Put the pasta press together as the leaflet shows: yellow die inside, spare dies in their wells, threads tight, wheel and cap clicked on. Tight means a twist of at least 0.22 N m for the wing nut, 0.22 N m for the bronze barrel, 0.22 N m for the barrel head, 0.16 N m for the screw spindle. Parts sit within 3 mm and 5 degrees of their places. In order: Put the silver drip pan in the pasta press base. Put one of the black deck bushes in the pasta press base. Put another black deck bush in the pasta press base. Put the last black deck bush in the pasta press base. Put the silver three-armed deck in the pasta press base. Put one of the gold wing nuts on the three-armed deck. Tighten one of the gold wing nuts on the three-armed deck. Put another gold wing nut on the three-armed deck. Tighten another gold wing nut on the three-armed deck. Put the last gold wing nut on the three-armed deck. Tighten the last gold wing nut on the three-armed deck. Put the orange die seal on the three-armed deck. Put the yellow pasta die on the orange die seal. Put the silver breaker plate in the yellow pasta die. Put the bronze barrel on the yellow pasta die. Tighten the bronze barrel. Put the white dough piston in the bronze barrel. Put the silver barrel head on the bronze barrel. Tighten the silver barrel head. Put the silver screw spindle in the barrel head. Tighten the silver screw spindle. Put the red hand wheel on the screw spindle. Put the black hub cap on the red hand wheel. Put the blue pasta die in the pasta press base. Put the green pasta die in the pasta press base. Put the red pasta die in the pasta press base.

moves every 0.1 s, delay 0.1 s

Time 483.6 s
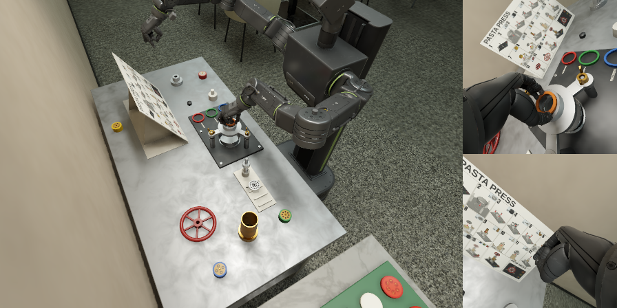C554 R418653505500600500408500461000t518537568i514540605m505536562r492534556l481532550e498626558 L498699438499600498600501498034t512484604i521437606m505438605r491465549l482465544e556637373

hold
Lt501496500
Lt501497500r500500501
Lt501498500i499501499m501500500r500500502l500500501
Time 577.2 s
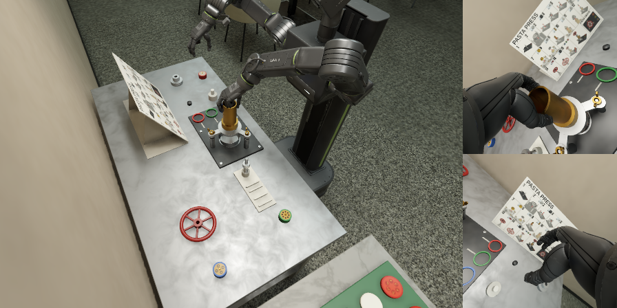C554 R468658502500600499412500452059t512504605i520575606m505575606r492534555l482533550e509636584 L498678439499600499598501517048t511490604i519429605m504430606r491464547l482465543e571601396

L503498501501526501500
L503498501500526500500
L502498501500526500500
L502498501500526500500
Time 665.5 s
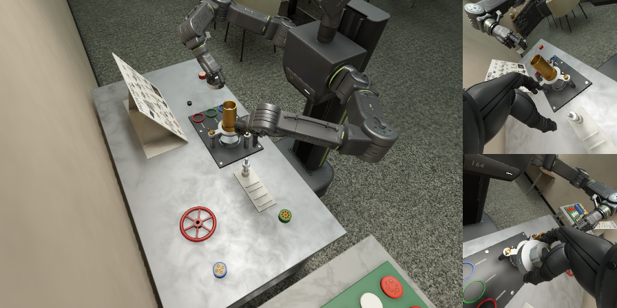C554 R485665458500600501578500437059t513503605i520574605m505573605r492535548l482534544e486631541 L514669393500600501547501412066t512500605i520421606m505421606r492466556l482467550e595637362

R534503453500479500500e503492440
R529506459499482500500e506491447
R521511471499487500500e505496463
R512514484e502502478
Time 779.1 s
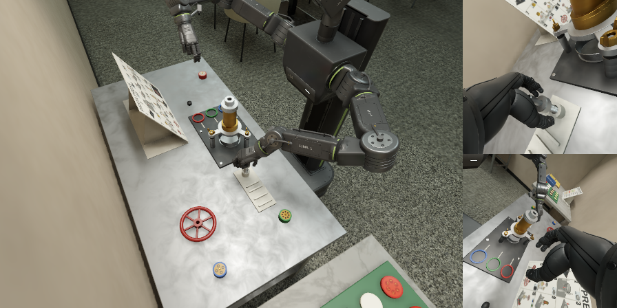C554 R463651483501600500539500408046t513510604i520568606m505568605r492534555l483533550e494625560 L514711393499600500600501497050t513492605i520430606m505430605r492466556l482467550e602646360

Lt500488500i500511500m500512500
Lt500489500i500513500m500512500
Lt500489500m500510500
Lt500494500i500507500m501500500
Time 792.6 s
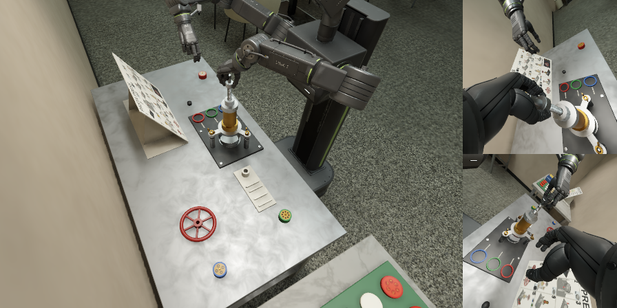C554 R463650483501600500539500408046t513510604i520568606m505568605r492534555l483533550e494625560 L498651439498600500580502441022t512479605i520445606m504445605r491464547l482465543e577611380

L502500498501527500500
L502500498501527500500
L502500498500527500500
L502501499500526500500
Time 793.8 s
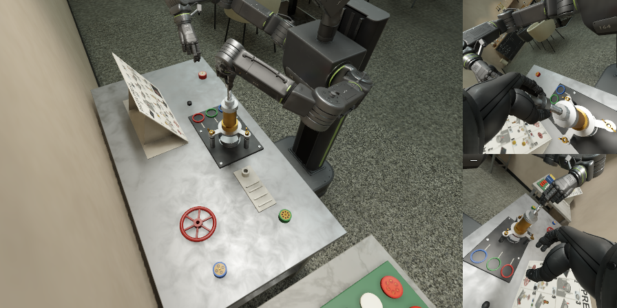C554 R463650483501600500539500408046t513510604i520568606m505568605r492534555l483533550e494625560 L498651439498600502509502400022t512479604i520444606m504444605r491464547l482465543e561628382

hold
hold
hold
hold
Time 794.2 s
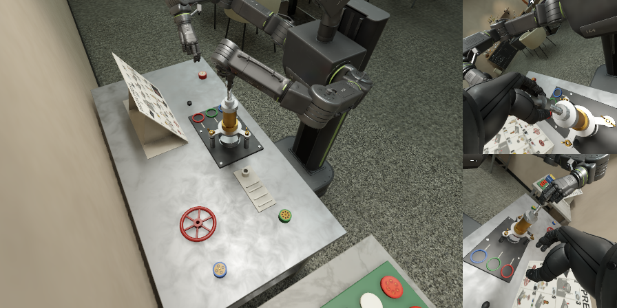C554 R463650483501600500539500408046t513510604i520568606m505568605r492534555l483533550e494625560 L498651439499600502501502400022t511479604i520444606m504444605r491464547l482465543e560627383

hold
L502499499500500500500t502474490i498516494m500515493
Le501495502
hold
L502498498e501492503
L502497499e500494503
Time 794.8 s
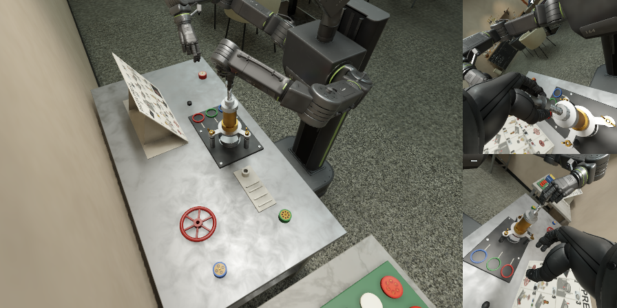C554 R463651483501600500539500408046t513510604i520568606m505568605r492534555l483533550e494625560 L498651439498600502501502400022t511479604i521445605m504444605r491464547l482465543e561626383

Le500494503
L502496499
hold
L502495498
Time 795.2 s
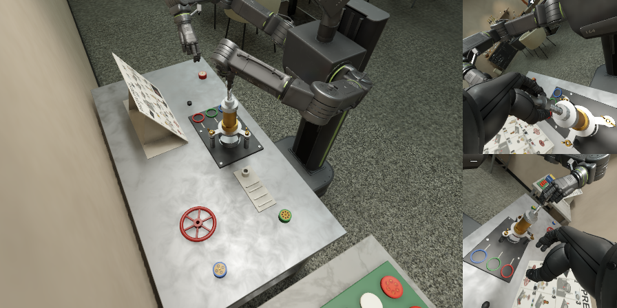C554 R463651483501600500539500408046t513510604i520568606m505568605r492534555l483533550e494625560 L498651439499600502501502400022t512479604i521445606m504444605r491464547l482465543e561624384

L502499499
hold
Lt503474491
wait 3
Lt502485496i498509498m500508497
L502499498t500499500i500501500m500501500
Lt500501500i500499500m500499500
Lt500501500i500499500m500499500
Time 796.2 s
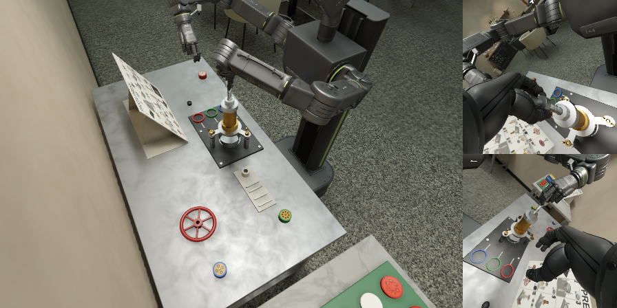C554 R463650483501600500539500408046t513510604i520568606m505568605r492534555l483533550e494625560 L498651439498600502501502400023t512479605i521444606m504443606r491464547l482465543e561624384

Lt500502500i500499500m500499500
Lt500503500i500498500m500499500
Lt500507500i499493499m500493499r500500501l500500501
Lt501510500i499487499m501487499r500502505l500502505
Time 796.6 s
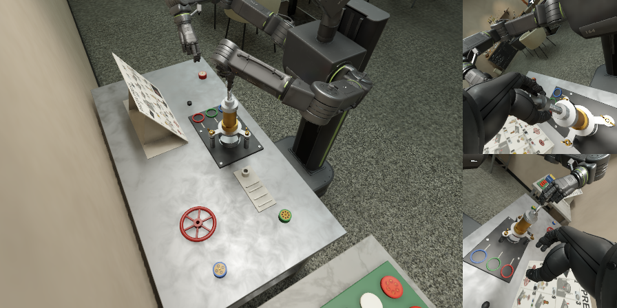C554 R463651483501600500539500408046t513510604i520568606m505568605r492534555l483533550e494625560 L498651439499600502501502400030t512482605i521440606m504440606r491464547l482465543e561624384

Li499490499r500501504l500501504
Li500495500m501495500l501502503
Lr500502503l501501502
Li500501500m500502500r500502503l501501503
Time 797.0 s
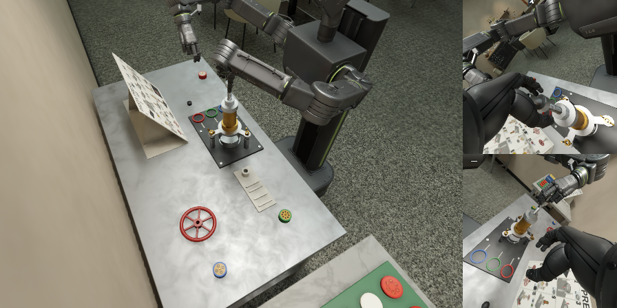C554 R463650483501600500539500408046t513510604i520568606m505568605r492534555l483533550e494625560 L498651439499600502501502400049t513491605i520430605m505429605r491466552l482467547e561624384

L501500500500500499500l500500502
L501500500499500499500r500500502e498495505
L500500501498496498500l500500501e501492505
L501500501498488499500r500499501e508489500
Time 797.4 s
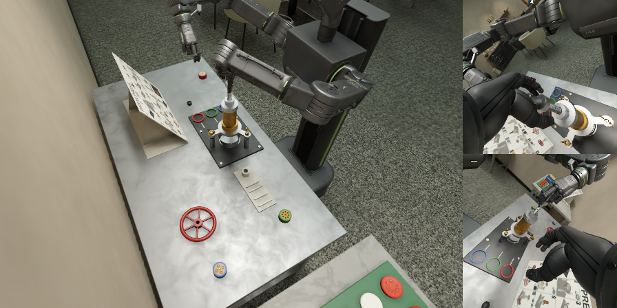C554 R463651483501600500539500408046t513510604i520568606m505568605r492534555l483533550e494625560 L498651439500600502501502400049t513491605i520431605m505430605r491467554l482467549e561624384

L501499501499475499500e517486493
L502499500500460500500e528481489
L502499499500449500500e536473491
L502499500500443501500e539464498
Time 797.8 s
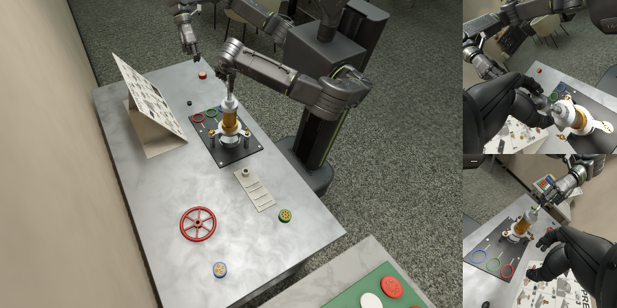C554 R463651483501600500539500408046t513510604i520568606m505568605r492534555l483533550e494625560 L498652439501600500536499407049t513491605i520431605m505430605r491466555l482468550e568617382

L502498500500440501500e538455509
L502498500500440501500e536448523
L502499500501439501500e533442539
L502499499500439501500e526445549
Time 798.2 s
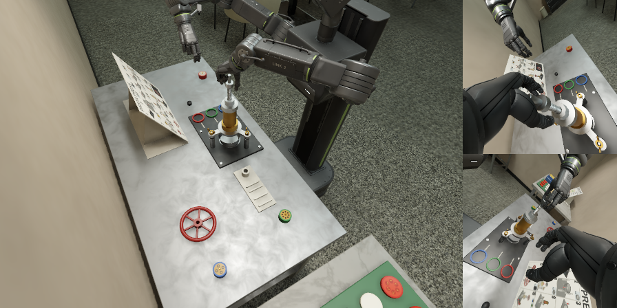C554 R463650483501600500539500408046t513510604i520568606m505568605r492534555l483533550e494625560 L498651439501600500581499441049t513491605i520431605m505430605r491466555l482468550e577606384

L502499499500439501500e516455550
L501499499499439501500e504469545
L501499499499439501500e492481538
L500499499498439502500e480492531
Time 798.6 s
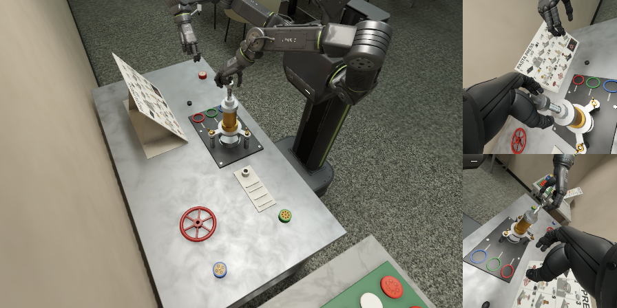C554 R463650483501600500539500408046t513510604i520568606m505568605r492534555l483533550e494625560 L498652439502600501600498503049t513491605i520431605m505430605r491466555l482468550e584591399

L500498499498439502500e474496531
L500499499498439501500
L501499500499439501500
L501499501499439500500e472498555
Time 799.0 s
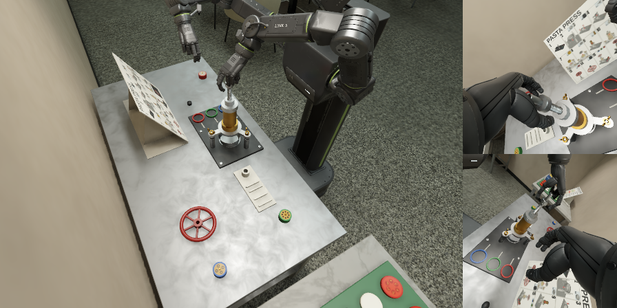C554 R463651483501600500539500408046t513510604i520568606m505568605r492534555l483533550e494625560 L498652438501600501577499564049t513491605i520431605m505430605r491466555l482468550e578589409

L502499501498443500500e478497563
L502499501498451500500e485497567
L502499501498464500500e492498559
L502498501499479501500e496499540
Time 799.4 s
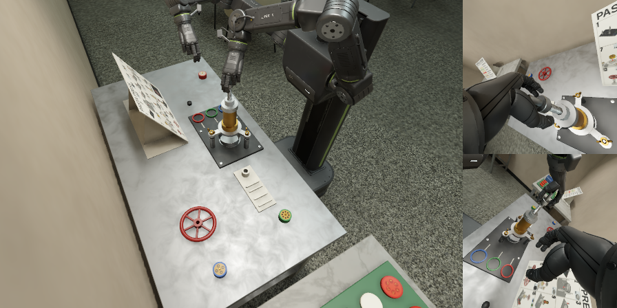C554 R463651483501600500539500408046t513510604i520568606m505568605r492534555l483533550e494625560 L498652439501600500523500597049t513491605i520431605m505430605r491466555l482468550e571587432

hold
hold
Lt500495500i500505500m500505500
Lt500490500i500511500m500511500
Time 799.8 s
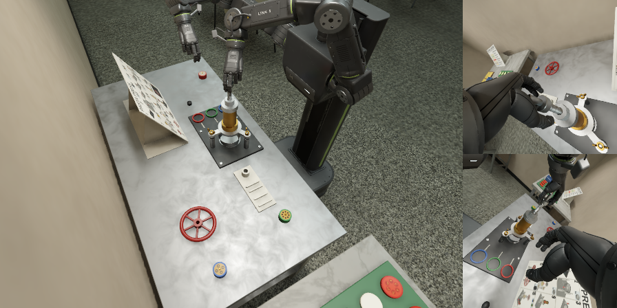C554 R463650483501600500539500408046t513510604i520568606m505568605r492534555l483533550e494625560 L498651439500600500515500599048t513491605i520431605m505430605r491466555l482468550e571587436

Lt500488500i500512500m500512500
Lt500489500i500512500m500512500
Lt500489500
Lt500500499i500501500m500501500
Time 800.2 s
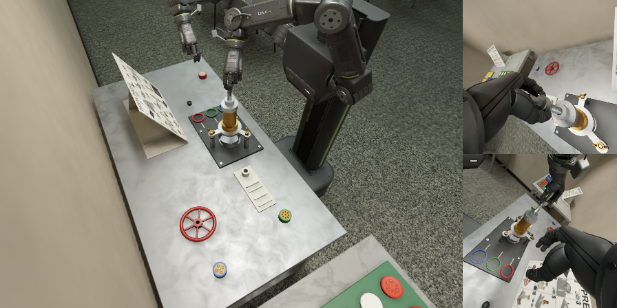C554 R463650483501600500539500408046t513510604i520568606m505568605r492534555l483533550e494625560 L498651439500600499515501599025t513481605i520443606m505443606r491466555l482468550e571587437

Lt500493498i499503499m500503498l500499499
Lt501484495i498507498m500507497r500500498l501500498
Lt502479494i498510497m500509496
Lr500500497l501500498
Lt502479493i499511496m499511496l500500498
Li499511497r500500498
Lr500500498l500500498
Lt501479494r500500498
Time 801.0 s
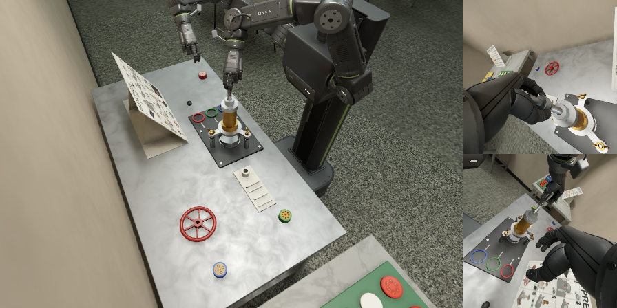C554 R463650483501600500539500408046t513510604i520568606m505568605r492534555l483533550e494625560 L498651439500600499515501599023t513479604i520444605m505444605r492466551l482467546e571587437

hold
Lr500499498l500499498
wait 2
L501500499500504500500r500499498l500499499
L501500499500512500500
L502500499500523500500
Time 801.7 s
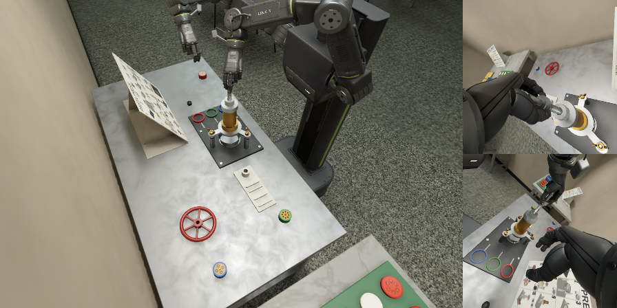C554 R463650483501600500539500408046t513510604i520568606m505568605r492534555l483533550e494625560 L498651439500600499516501599023t513480604i520444605m505444605r492465548l482466544e571587437

L502500499501535500500
L502500499501545500500
L502500499501551500500
L502500500500554500500
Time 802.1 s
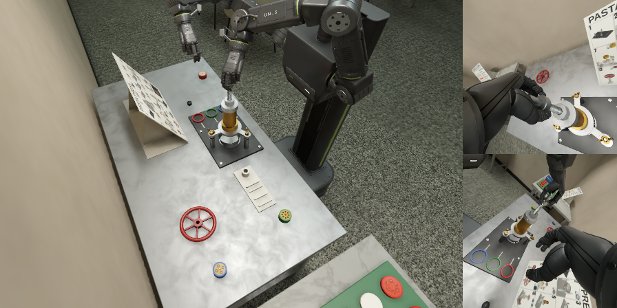C554 R463650483501600500539500408046t513510604i520568606m505568605r492534555l483533550e494625560 L498652439500600500552500586023t513480604i520444605m505445605r492465547l482465543e577585425

L502500500500555500500
L502500500500555501500
L502500500501555501500
L502500499501554500500
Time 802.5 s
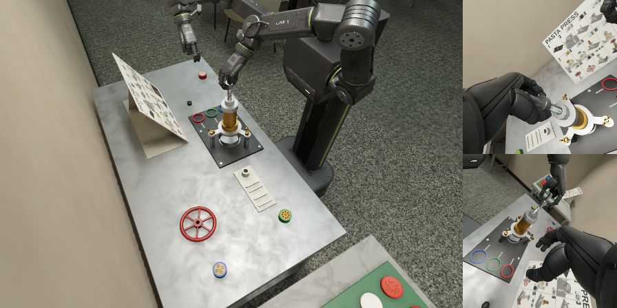C554 R463651483501600500539500408046t513510604i520568606m505568605r492534555l483533550e494625560 L498652439501600499587500549023t513480604i520444605m505445605r492465547l482465543e580586411

L502500499501554500500
L502501499501554500500
L502500499501555501500
L502500499501555501500
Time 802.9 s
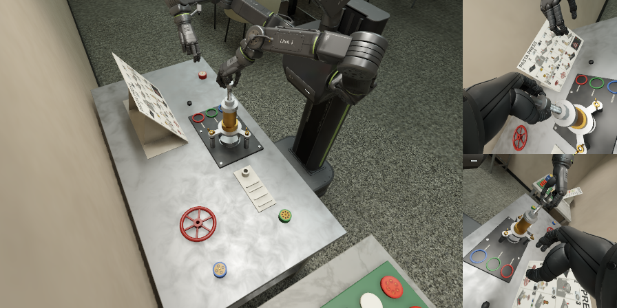C554 R463651483501600500539500408046t513510604i520568606m505568605r492534555l483533550e494625560 L498652439501600499600499492023t513479604i520444605m504444605r492465547l482465543e581597392

L502500499501555500500
L502501499501554500500
L502501499501554500500
L502501498502555500500
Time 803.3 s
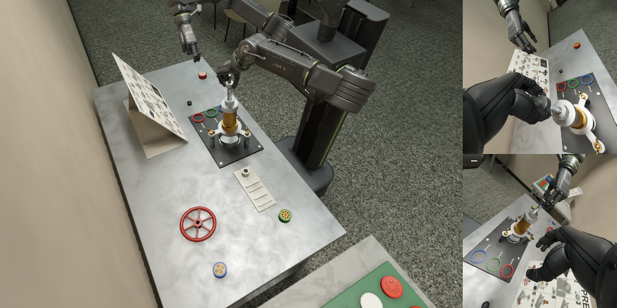C554 R463650483501600500539500408046t513510604i520568606m505568605r492534555l483533550e495625560 L498652439500600499578499437023t513479604i520444605m504444605r492465547l482465543e575613380

L502501498502555500500
L502501499502551499500
L502501499501544499500t500480493i498512496m501510496r500499499
L502501499501532499500
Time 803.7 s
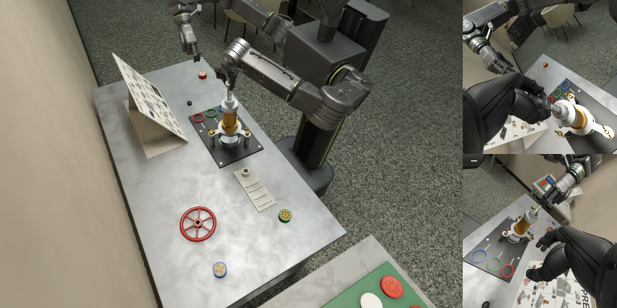C554 R463651483501600500539500408046t513510604i520568606m505568605r492534555l483533550e495625560 L498652439500600500524500403023t513479604i520444606m504444605r492465547l482465543e562627381

L502500499500519500500
L502500499500509500500
hold
hold
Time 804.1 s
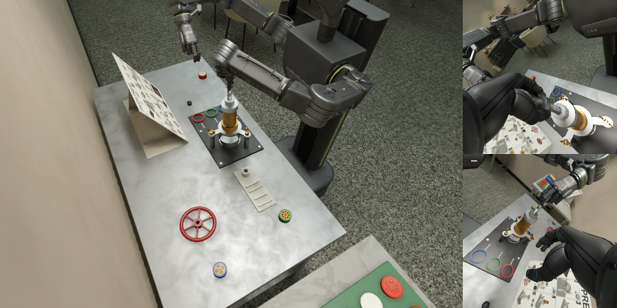C554 R463650483501600500539500408046t513510604i520568606m505568605r492534555l483533550e494625560 L498652439500600501503501400023t512479604i520444605m506444605r492464547l482465543e560626384

hold
L502500499500500500500t502484496i499509497m499509497
Lt500494499i499504499m500503499
Lt500501500i500499500m500499500
Lt500501500
Lt500502500i500498500m500499500
Lt500502500i500498500m500498500
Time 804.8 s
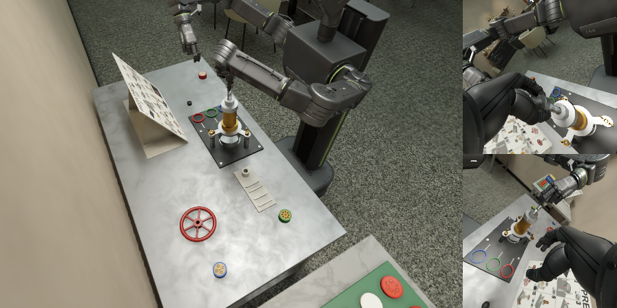C554 R463650483501600500539500408046t513510604i520568606m505568605r492534555l483533550e494625560 L498652439500600501502501400026t511480604i520442605m505442605r492464547l482465543e560626384

Lt500505500i500495500m500495500r500500501l500500501
L501499500t501509500i500490500m500489500r500501503l500500502
Lt501509500m500490500r500503504l500501502
Lm500494500r500501505l501502505
hold
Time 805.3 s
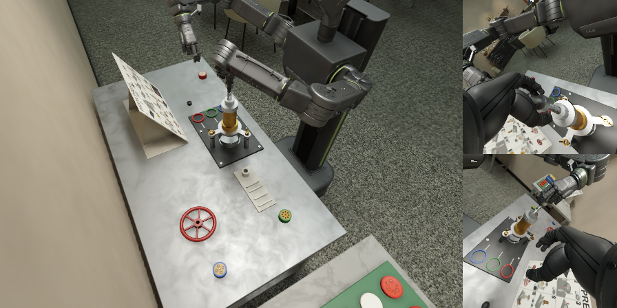C554 R463650483501600500539500408046t513510604i520568606m505568605r492534555l483533550e494625560 L498652439500600501502501400046t512489604i520432605m505431606r492466550l482466545e560626384

Lr500500502l500500503
Lr500500502l500500502
hold
L501498499499499500500r500500502e503491503
L501498498499491500500e508487500
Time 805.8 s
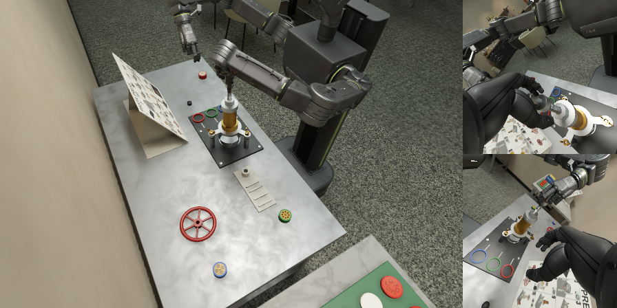C554 R463650483501600500539500408046t513510604i520568606m505568605r492534555l483533550e494625560 L498652439500600501502501400048t512491604i520431605m505430606r492466554l482467549e560626384

L501498499499481500500e516485495
L502499499500467501500e525483489
L502499499500454501500e533477488
L502499499500446501500e537469493
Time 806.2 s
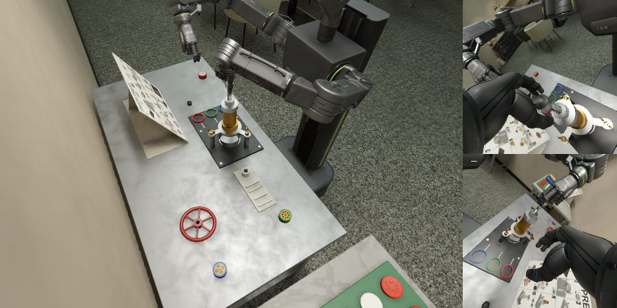C554 R463650483501600500539500408046t513510604i520568606m505568605r492534555l483533550e495625560 L497652439501600500518500402048t512491604i520431605m505430606r492466555l482467550e564621383

L502499500500442501500e538461502
L502499500500440501500e536453514
L502499500501440501500e533446528
L502498500501440502500
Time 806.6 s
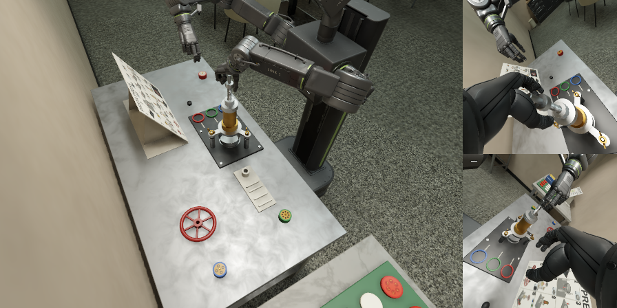C554 R463650483501600500539500408046t513510604i520568606m505568605r492534555l483533550e494625560 L498652438501600499571499429048t512491604i520431605m505430606r492466555l482467550e576610382

L502498500500440502500e521447550
L502498500499439501500e509460549
L502499499499439501500e496475541
L501499499499439501500e485485537
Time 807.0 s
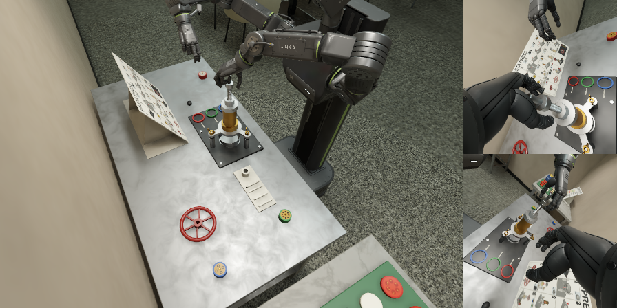C554 R463650483501600500539500408046t513510604i520568606m505568605r492534555l483533550e494625560 L498652439501600500600499495048t512491604i520431605m505430606r492466555l482467550e583592399

L500499499499439502500e476493533
L500498500499439502500e473494539
L501499500498439501500
L501499500498439501500e473494555
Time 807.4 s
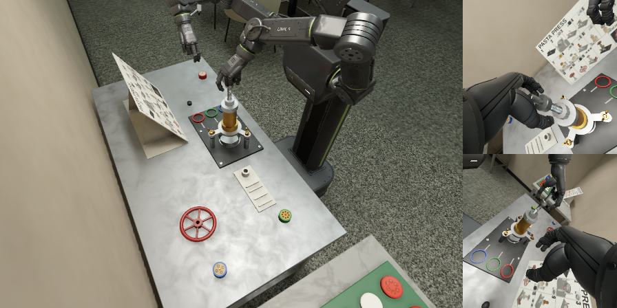C554 R463651483501600500539500408046t513510604i520568606m505568605r492534555l483533550e494625560 L498652438500600500586499551048t512491604i520431605m505430606r492466555l482467550e578590406

L502499501498440500500e476495563
L501499501499447500500e482496566
L501499501499457500500e489498565
L501499501499472500500e494500549
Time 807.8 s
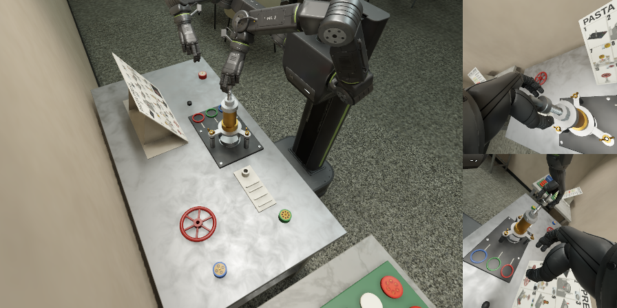C554 R463651483501600500539500408046t513510604i520568606m505568605r492534555l483533550e494625560 L498652438500600500538500592048t512491604i520431605m505430606r492466555l482467550e571587424

Le497501529
hold
Lt500497500i500502500m500503500
L502500499t500492500i500508500m500508500
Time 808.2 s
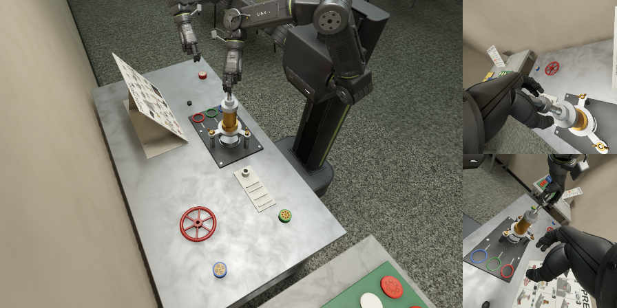C554 R463650483501600500539500408046t513510604i520568606m505568605r492534555l483533550e494625560 L498652439500600499515501599048t512491604i520431605m505430606r492466555l482467550e570587436

Lt500488500i500512500m500512500
Lt500488500i500512500m500513500
Lt500490500i500512500m500512500
Lt500503500i499506500m500506500
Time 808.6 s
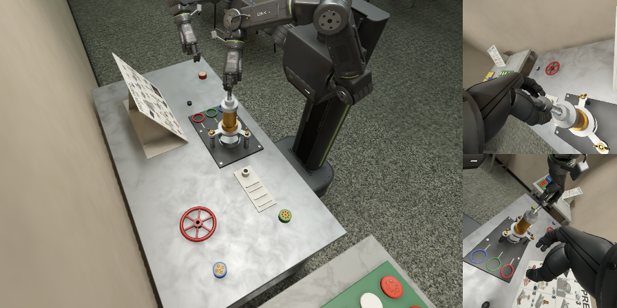C554 R463650483501600500539500408046t513510604i520568606m505568605r492534555l483533550e494625560 L498652439501600499515501599028t512482604i520442606m505441606r492466555l482467550e570587437

Lt501497499i499502499m500503498
Lt501488497i499504498m499505497r500500499l500500499
Lt502478494i499507497m499508496r500500497l500500498
Lt502477493i499509497m499509496l501500498
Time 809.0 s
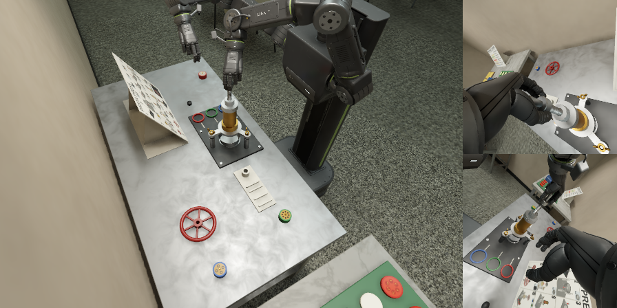C554 R463651483501600500539500408046t513510604i520568606m505568605r492534555l483533550e494625560 L498652438501600499515501599025t512482604i520445605m505445605r492466555l482467549e570587437

Lt502478494i498510497m500511496l501500498
Lr500500498l501500498
Lr500500498
Lr500500498l500500498
hold
Lr500500498l500500498
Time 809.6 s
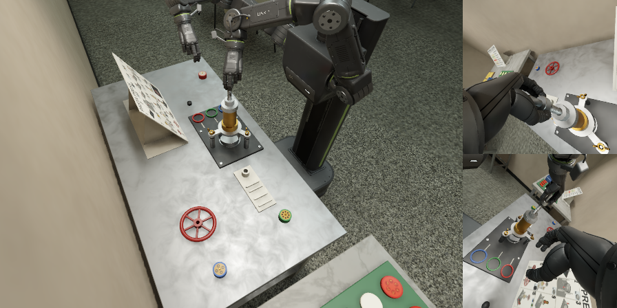C554 R463650483501600500539500408046t513510604i520568606m505568605r492534555l483533550e494625560 L498652439501600499515501599023t512481604i520445605m505445605r492466550l483467546e570587437

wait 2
L502499500500504501500r500499499l500499499
L502500499500511501500
L502500499500523500500
L501500499500535500500r499499499l500499499
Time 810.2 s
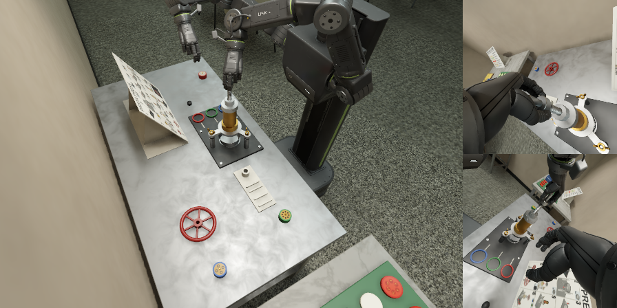C554 R463651483501600500539500408046t513510604i520568606m505568605r492534555l483533550e494625560 L498652439500600499519501598023t512481604i520445605m505445605r492466548l482466544e571587436

L501500499500545500500
L501501500501551500500
L502500500501554500500
L502500500501555500500t499478493m500509496r500499499l500499500
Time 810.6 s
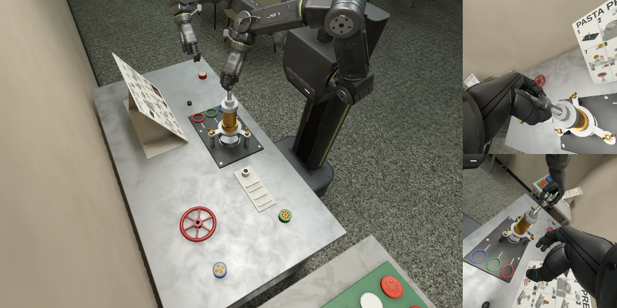C554 R463650483501600500539500408046t513510604i520568606m505568605r492534555l483533550e494625560 L498652439500600499563501577023t514481604i520445605m505446605r491465547l482466543e578585421

L502500500500555500500
L502500500500555500500
L502500499500554500500
L502500499501554500500
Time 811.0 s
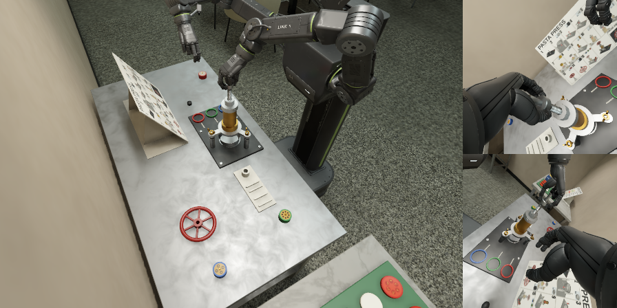C554 R463651483501600500539500408046t513510604i520568606m505568605r492534555l483533550e494625560 L498652439500600499594500535023t513480604i520445605m506445605r491464547l482465543e581588406

L502501498501554500500
L502500498501554500500t500480494m499511496
L502500498501554500500
L502501498501554500500
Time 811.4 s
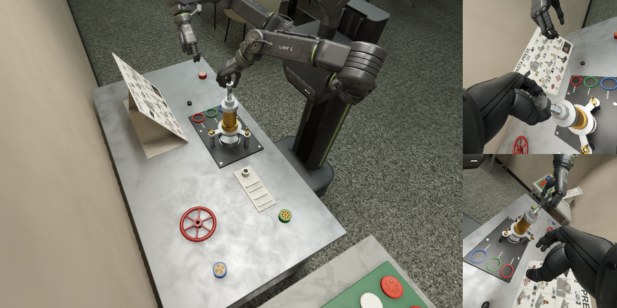C554 R463651483501600500539500408046t513510604i520568606m505568605r492534555l483533550e494625560 L498652439500600499597500477023t513480604i520445605m505444605r491464547l482465543e580601388

L501501498501555500500
L501501497501555499500
L501501497501555499500
L501501498501555499500
